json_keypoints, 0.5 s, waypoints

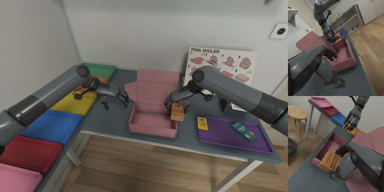R 605 -80 912, -1 -9 -100, 6 99 -9, 53, tips 16 13 123, 27 82 124, 6 83 124, -16 83 121. L 581 217 923, 4 -16 -99, -24 96 -17, 80, tips 17 2 124, 28 -95 125, 6 -95 125, -17 -95 121. Base. Head 9 41. Camera 133 13 1403, 74 11 -66, 15 -99 0
{"right": {"points": [605.8, -69.2, 1031.1, 602.9, -116.7, 915.0, 607.1, -43.7, 908.2], "thumb": [16.4, 12.7, 123.5], "index": [26.8, 82.3, 124.4], "middle": [5.6, 83.0, 124.2], "ring": [-15.8, 82.9, 121.4]}, "left": {"points": [576.0, 236.3, 1041.1, 569.2, 264.5, 914.3, 593.3, 168.9, 931.3], "thumb": [16.9, 1.9, 123.5], "index": [27.9, -94.5, 124.9], "middle": [5.6, -94.7, 124.8], "ring": [-16.9, -95.1, 121.1]}, "base": [0.0, 0.0, 0.000], "head": [0.150, 0.720]}

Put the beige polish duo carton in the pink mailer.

{"right": {"points": [605.2, -8.7, 1010.6, 604.6, -49.0, 893.8, 606.0, 9.3, 888.4], "thumb": [17.9, 28.9, 121.7], "index": [25.8, 73.2, 123.7], "middle": [5.6, 78.0, 123.5], "ring": [-15.7, 79.8, 121.3]}, "left": {"points": [576.0, 236.4, 1041.4, 569.2, 264.5, 914.7, 593.3, 169.0, 931.7], "thumb": [17.0, 1.9, 123.6], "index": [27.8, -94.5, 124.9], "middle": [5.6, -94.0, 124.9], "ring": [-16.5, -94.7, 121.0]}, "head": [0.151, 0.720]}
